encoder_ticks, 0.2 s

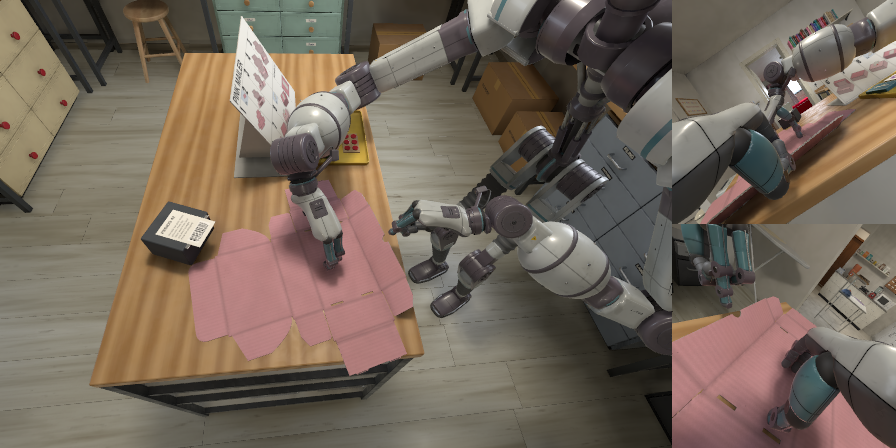R joints 69 32 -47 97 79 -78 -45, 677 -44 843, 0 0 -100, 0 100 0, 77, tips 21 10 153, 30 105 154, 6 108 154. L joints 20 37 -37 142 -11 -48 37, 501 23 880, 51 -26 -82, -73 37 -58, 0, tips 37 -58 106, 25 -67 156, 8 -54 99. Torso joints 459. Base. Camera 885 335 1574, -30 -48 -83, -89 45 6
2829,2415,1509,3149,2943,1162,1537,77,21,10,153,30,105,154,6,108,154,2279,2469,1627,3662,1926,1501,2470,0,37,-58,106,25,-67,156,8,-54,99,459,0,0,2048

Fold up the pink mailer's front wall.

2826,2414,1506,3145,2939,1164,1534,81,21,8,153,29,108,155,6,109,154,2281,2469,1627,3661,1928,1499,2470,0,30,-55,102,25,-63,155,8,-54,93,459,0,0,2048
